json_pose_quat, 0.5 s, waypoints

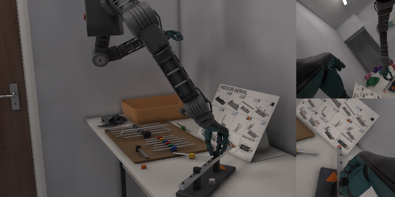R 368 -535 97, 0 0 -100, 92 39 0, 21, tips 16 28 124, 24 62 125, 6 66 126, -10 41 58. L 359 121 459, 25 -66 -71, -24 67 -70, 96, tips 15 12 123, 21 -106 124, 4 -106 125, -13 -107 122. Base. Camera -70 -1809 579, 14 97 -20, 99 -15 -4
{"right": {"position": [0.368, -0.535, 0.097], "rotation": [0.000, 0.551, 0.834, 0.001], "gripper": 0.021, "thumb": [0.016, 0.028, 0.124], "index": [0.024, 0.062, 0.125], "middle": [0.006, 0.066, 0.126], "ring": [-0.010, 0.041, 0.058]}, "left": {"position": [0.359, 0.121, 0.459], "rotation": [0.068, -0.162, 0.911, -0.374], "gripper": 0.096, "thumb": [0.015, 0.012, 0.123], "index": [0.021, -0.106, 0.124], "middle": [0.004, -0.106, 0.125], "ring": [-0.013, -0.107, 0.122]}, "base": [0.000, 0.000, 0.000]}

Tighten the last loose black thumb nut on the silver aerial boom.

{"right": {"position": [0.367, -0.536, 0.098], "rotation": [-0.007, 0.139, 0.990, 0.003], "gripper": 0.036, "thumb": [0.016, 0.021, 0.124], "index": [0.024, 0.072, 0.126], "middle": [0.006, 0.072, 0.125], "ring": [-0.010, 0.040, 0.065]}}
